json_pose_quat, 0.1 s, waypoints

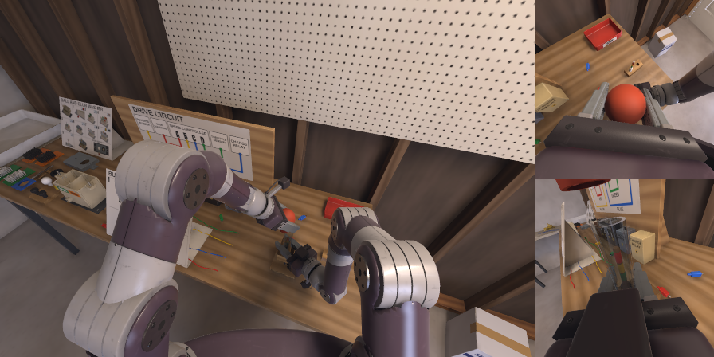R 455 -55 145, 78 61 -15, 62 -79 0, 33. L 442 -68 297, 22 -61 -76, -94 -33 0, 55. Base. Camera 25 -1 882, 72 0 -70, 0 -100 0
{"right": {"position": [0.455, -0.055, 0.145], "rotation": [0.214, -0.716, -0.248, -0.617], "gripper": 0.033}, "left": {"position": [0.442, -0.068, 0.297], "rotation": [0.198, 0.766, -0.542, 0.284], "gripper": 0.055}, "base": [0.000, 0.000, 0.000]}

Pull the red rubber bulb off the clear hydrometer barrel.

{"right": {"position": [0.455, -0.054, 0.146], "rotation": [0.212, -0.718, -0.244, -0.617], "gripper": 0.000}, "left": {"position": [0.452, 0.012, 0.307], "rotation": [0.195, 0.768, -0.537, 0.288], "gripper": 0.046}, "base": [0.000, 0.000, 0.001]}
